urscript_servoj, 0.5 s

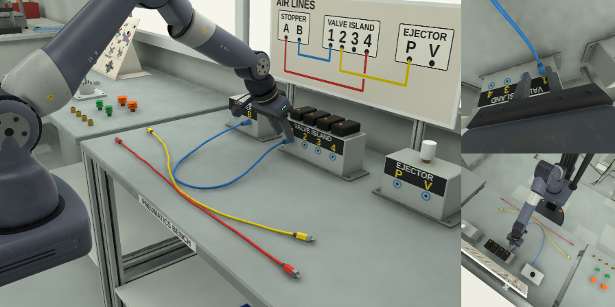R joints -2 58 62 -4 30 6, 738 18 82, 49 -1 -87, 3 100 0, 34. Torso joints 521. Base. Camera -59 -823 505, 55 74 -39, 80 -60 -1
servoj([-0.0362, 1.0131, 1.0893, -0.0623, 0.5266, 0.1081])
rq_move(177)
set_torso([0.521])
set_base([0.000, 0.000, 0.0000])

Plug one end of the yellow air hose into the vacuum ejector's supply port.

servoj([0.0587, 0.8123, 1.4024, -0.2771, 0.4372, 0.4577])
